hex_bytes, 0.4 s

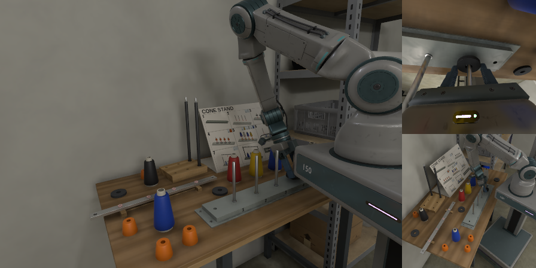R 328 343 764, 30 90 -31, 71 0 71, 55. Base. Camera 392, -1 23 97, 100 5 0

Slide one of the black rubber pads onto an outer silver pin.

81D7FE840800800800976800800800
